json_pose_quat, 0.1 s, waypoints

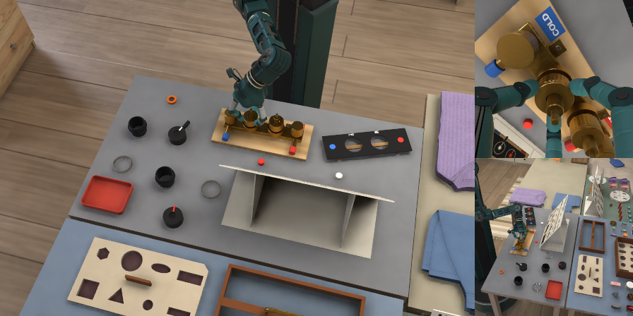R 248 202 78, 1 0 -100, -88 47 0, 39, tips 0 -27 152, 25 14 152, -24 14 152. Base. Camera 807 928 1321, -30 -43 -85, -79 61 -3
{"arm": {"position": [0.248, 0.202, 0.078], "rotation": [0.003, -0.515, 0.857, 0.000], "gripper": 0.039, "thumb": [0.000, -0.027, 0.152], "index": [0.025, 0.014, 0.152], "middle": [-0.024, 0.014, 0.152]}, "base": [0.000, 0.000, 0.000]}

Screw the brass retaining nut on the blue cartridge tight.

{"arm": {"position": [0.247, 0.202, 0.078], "rotation": [0.002, -0.502, 0.865, 0.001], "gripper": 0.024, "thumb": [0.000, -0.015, 0.147], "index": [0.008, 0.005, 0.145], "middle": [-0.007, 0.004, 0.144]}}
